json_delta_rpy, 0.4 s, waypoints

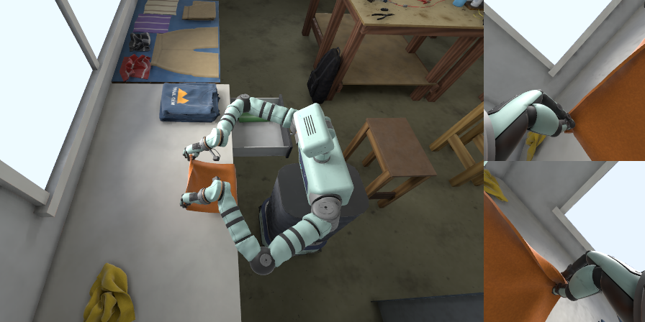R 666 -103 952, 27 0 -96, 96 1 27, 1, tips 13 30 105, 18 42 105, 5 46 107. L 668 126 953, 27 0 -96, -96 -1 -27, 0, tips 10 -39 103, 17 -34 102, 2 -41 107. Base. Camera 524 527 1932, -9 -53 -85, -100 7 6

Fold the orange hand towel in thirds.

{"right": {"position": {"x": 54.9, "y": -0.2, "z": -27.0}, "rotation": {"roll": 0.3, "pitch": -1.2, "yaw": 0.0}, "grip": 0.00, "thumb": {"thumb_x": 4.6, "thumb_y": 38.7, "thumb_z": -21.8}, "index": {"index_x": -2.7, "index_y": -24.7, "index_z": -13.9}, "middle": {"middle_x": -0.5, "middle_y": -15.3, "middle_z": -8.8}}, "left": {"position": {"x": 52.4, "y": 2.2, "z": -27.0}, "rotation": {"roll": 0.0, "pitch": -1.2, "yaw": -0.3}, "grip": 0.01, "thumb": {"thumb_x": 7.3, "thumb_y": -31.1, "thumb_z": -19.5}, "index": {"index_x": -3.7, "index_y": 17.9, "index_z": -12.0}, "middle": {"middle_x": 3.0, "middle_y": 15.5, "middle_z": -9.5}}, "base": {"forward": 0.1, "left": 0.0, "turn_left": 0.0}}
